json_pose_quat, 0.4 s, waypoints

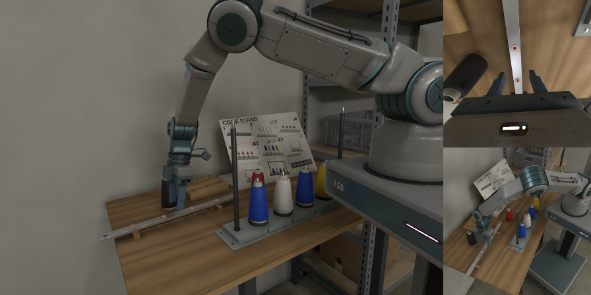R 550 -303 62, 16 7 -98, -36 93 1, 52. Base. Camera 534 410 392, -18 -96 -23, -98 20 -5
{"arm": {"position": [0.550, -0.303, 0.062], "rotation": [0.086, -0.181, 0.980, 0.019], "gripper": 0.052}, "base": [0.000, 0.000, 0.000]}

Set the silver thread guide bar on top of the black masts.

{"arm": {"position": [0.546, -0.306, 0.034], "rotation": [0.086, -0.177, 0.980, 0.019]}}
